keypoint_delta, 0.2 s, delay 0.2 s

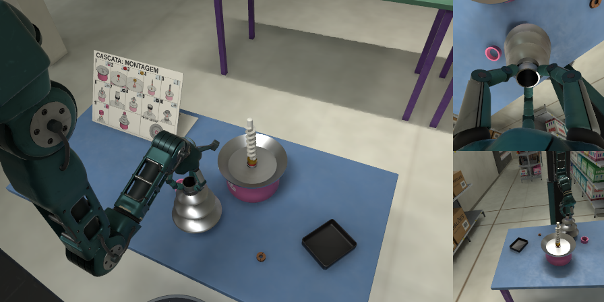R -168 852 625, 0 100 -1, -16 -1 -99, 39, tips 0 -29 152, 23 13 152, -24 14 152. Camera 1781, -5 75 65, 100 7 0

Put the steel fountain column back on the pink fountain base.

R500496500497500483503500517t500525487i470483480m532481479
